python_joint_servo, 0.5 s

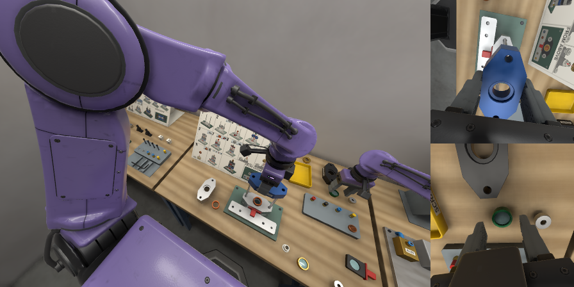R joints 106 25 34 59 -27 -71 23, 631 -304 43, 0 0 -100, 18 -98 0, 52. L joints 158 -3 41 109 1 -62 -24, 394 5 223, 0 0 -100, 100 1 0, 56. Torso joints 786. Base. Camera 120 38 651, 59 33 -73, 49 -87 0
right.servo_j([1.845, 0.442, 0.594, 1.023, -0.475, -1.238, 0.402])
right.gripper.move(0.052)
left.servo_j([2.756, -0.047, 0.711, 1.905, 0.023, -1.087, -0.421])
left.gripper.move(0.056)
torso.move(0.786)
base.move(0.000, 0.000, 0.000)

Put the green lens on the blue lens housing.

right.servo_j([1.811, 0.430, 0.595, 0.994, -0.479, -1.217, 0.387])
left.servo_j([2.749, -0.052, 0.708, 1.913, 0.014, -1.068, -0.425])
left.gripper.move(0.044)
